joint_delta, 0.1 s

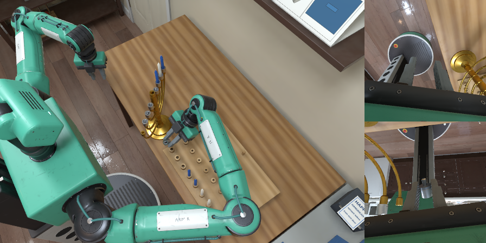R joints 92 37 -88 108 -45 97 -105, 406 -102 222, -66 12 -74, -4 -99 -12, 22. L joints 106 72 -76 142 117 -104 129, 326 289 282, 0 0 -100, 83 -56 0, 34. Torso joints 630. Base. Camera 226 -487 1146, 26 40 -88, 81 -58 -3

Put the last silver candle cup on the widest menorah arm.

R491509510503558465560490 B500500500
